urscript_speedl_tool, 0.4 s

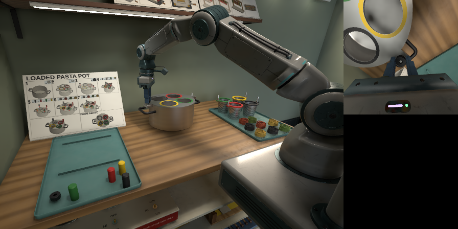R -112 275 855, 0 100 0, -14 0 -99, 25. Base. Camera 1308, 1 38 93, 100 -2 0

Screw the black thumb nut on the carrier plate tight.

speedl(in_tool([0.001, 0.000, 0.000, 0.00, 0.00, 0.02]), a=5)
rq_move(162)
set_base([0.000, 0.000, 0.000])
